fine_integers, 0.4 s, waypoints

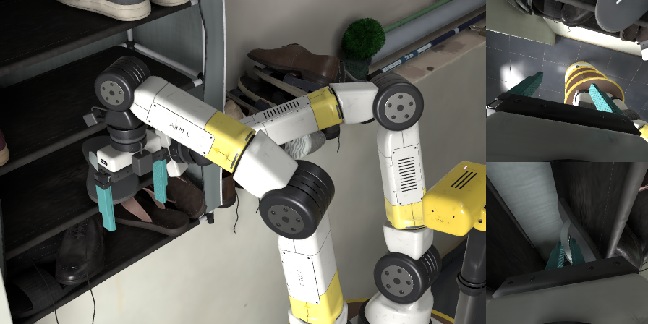R 610 212 270, 87 40 -29, -30 -4 -95, 17. L 374 356 320, 0 0 -100, 0 -100 0, 110. Camera -590 1046 1189, 59 -59 -55, -71 -70 0
60982,21161,27019,-15752,11111,-7234,1700,37354,35632,31954,-31410,-1,21,11000

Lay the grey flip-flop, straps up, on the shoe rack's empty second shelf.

65519,23116,26219,-15672,11139,-7257,22,37327,35593,31971,-31416,0,17,11000
